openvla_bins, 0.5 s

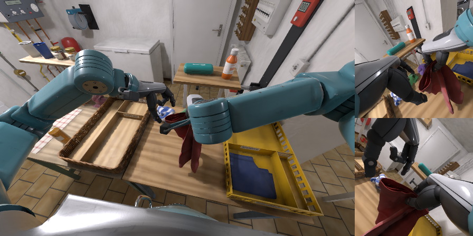R 50 -3 430, 1 45 89, 6 -89 45, 0, tips 23 39 125, 21 54 127, 4 45 124. L -39 -24 410, 33 71 62, -52 69 -50, 46, tips 15 -5 125, 15 -88 126, 6 -43 75. Base. Head 9 49. Camera 673, 0 -66 -75

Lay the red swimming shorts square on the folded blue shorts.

128 128 128 128 128 128 0 128 128 128 128 128 128 128 128 128 139 142 140 128 128 128 98 128 124 128 128 131 128 128 127 129 128 128 128 128 128
